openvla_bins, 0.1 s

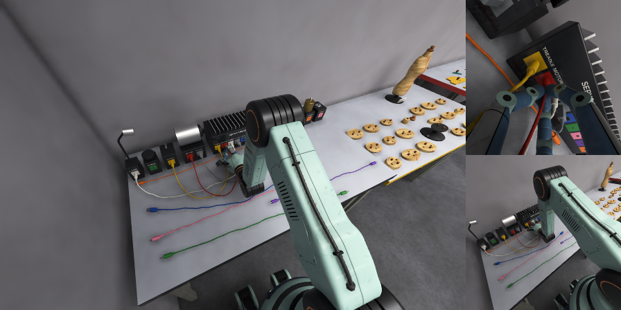R -26 -22 869, -39 -56 74, 73 -67 -12, 2, tips 0 -7 147, 7 6 148, -8 7 148. Base. Camera 681, 0 -67 -75

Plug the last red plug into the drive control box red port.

128 128 128 128 128 128 0 128 127 128 128 127 127 129 126 127 128 128 128
